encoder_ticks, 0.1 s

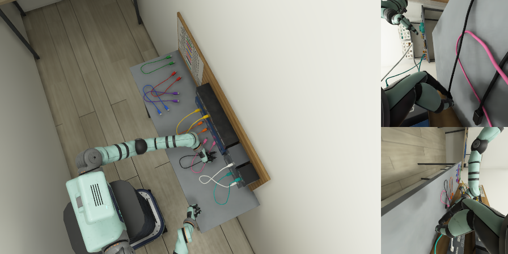R joints 20 56 -25 128 62 -58 -30, 457 -187 950, 71 -8 -71, 10 99 0, 0, tips 13 32 105, 14 47 105, 5 36 62. L joints 53 14 -16 55 86 -68 -93, 658 50 901, 68 -19 -71, 27 96 0, 0, tips 13 -29 104, 13 -48 106, 6 -37 55. Torso joints 281. Base. Camera 332 -267 2576, 17 31 -94, 90 -43 2
2270,2681,1767,3505,2755,1393,1708,0,13,32,105,14,47,105,5,36,62,2654,2205,1869,2678,3026,1274,994,0,13,-29,104,13,-48,106,6,-37,55,281,0,0,2048

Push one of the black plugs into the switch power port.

2270,2680,1767,3505,2755,1393,1708,0,13,32,105,14,47,106,5,36,62,2627,2253,1858,2822,3024,1217,1127,0,15,-47,97,16,-29,98,6,-37,54,281,0,0,2048
